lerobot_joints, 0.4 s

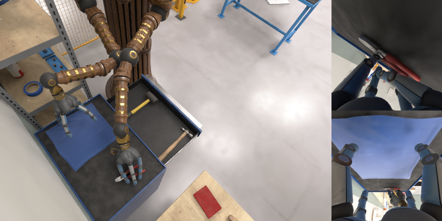R joints -39 75 72 93 -49 -108 -131, 825 -187 1060, 30 30 -91, -4 95 30, 195, tips 0 -110 179, 110 0 179, 0 109 179, -109 0 179. L joints -24 91 127 35 -152 -26 39, 1105 165 979, 70 28 -66, -61 -25 -75, 0, tips 0 -28 159, 32 -5 189, -1 -36 190, -32 -5 189. Torso joints 327. Camera 1326 240 2147, -49 7 -87, -3 99 10
{"right_j1.pos": -39.3, "right_j2.pos": 75.2, "right_j3.pos": 72.2, "right_j4.pos": 93.4, "right_j5.pos": -48.8, "right_j6.pos": -107.6, "right_j7.pos": -131.1, "right_grip.pos": 100, "right_thumb_x.pos": 0.0, "right_thumb_y.pos": -109.8, "right_thumb_z.pos": 178.6, "right_index_x.pos": 109.7, "right_index_y.pos": -0.1, "right_index_z.pos": 178.9, "right_middle_x.pos": 0.0, "right_middle_y.pos": 109.4, "right_middle_z.pos": 179.0, "right_ring_x.pos": -109.4, "right_ring_y.pos": 0.0, "right_ring_z.pos": 179.0, "left_j1.pos": -24.4, "left_j2.pos": 90.9, "left_j3.pos": 126.6, "left_j4.pos": 35.3, "left_j5.pos": -151.6, "left_j6.pos": -25.8, "left_j7.pos": 38.8, "left_grip.pos": 0, "left_thumb_x.pos": 0.0, "left_thumb_y.pos": -28.4, "left_thumb_z.pos": 159.3, "left_index_x.pos": 32.2, "left_index_y.pos": -5.5, "left_index_z.pos": 189.3, "left_middle_x.pos": -0.9, "left_middle_y.pos": -36.4, "left_middle_z.pos": 190.4, "left_ring_x.pos": -32.1, "left_ring_y.pos": -5.4, "left_ring_z.pos": 189.2, "t1.pos": 327.3}

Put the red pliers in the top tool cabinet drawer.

{"right_j1.pos": -39.3, "right_j2.pos": 75.1, "right_j3.pos": 72.3, "right_j4.pos": 93.4, "right_j5.pos": -48.8, "right_j6.pos": -107.5, "right_j7.pos": -131.2, "right_grip.pos": 100, "right_thumb_x.pos": 0.0, "right_thumb_y.pos": -109.9, "right_thumb_z.pos": 178.5, "right_index_x.pos": 109.4, "right_index_y.pos": 0.0, "right_index_z.pos": 179.0, "right_middle_x.pos": 0.0, "right_middle_y.pos": 109.4, "right_middle_z.pos": 179.0, "right_ring_x.pos": -109.4, "right_ring_y.pos": 0.0, "right_ring_z.pos": 179.0, "left_j1.pos": -27.5, "left_j2.pos": 96.0, "left_j3.pos": 127.6, "left_j4.pos": 43.5, "left_j5.pos": -138.8, "left_j6.pos": -32.9, "left_j7.pos": 24.6, "left_grip.pos": 0, "left_thumb_x.pos": 0.0, "left_thumb_y.pos": -28.5, "left_thumb_z.pos": 158.0, "left_index_x.pos": 31.8, "left_index_y.pos": -5.1, "left_index_z.pos": 189.2, "left_middle_x.pos": -0.9, "left_middle_y.pos": -34.3, "left_middle_z.pos": 189.3, "left_ring_x.pos": -31.0, "left_ring_y.pos": -2.2, "left_ring_z.pos": 189.2, "t1.pos": 328.5}
